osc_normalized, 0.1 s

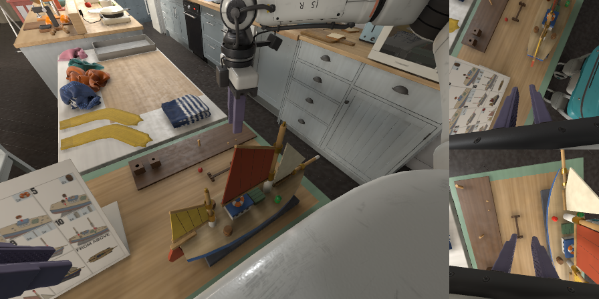R 462 -278 251, 0 0 -100, -96 29 0, 32. L 293 114 319, 14 -24 -96, -86 -52 0, 24. Base. Head -32 47. Camera 138 -42 577, 58 -36 -73, -53 -85 0

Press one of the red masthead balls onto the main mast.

[0.068, 0.069, -0.081, 0.007, 0.009, -0.051, 0.50, 0.000, 0.000, 0.000, 0.000, 0.000, 0.000, 0.63, 0.000, 0.000, 0.000, 0.000, 0.000]
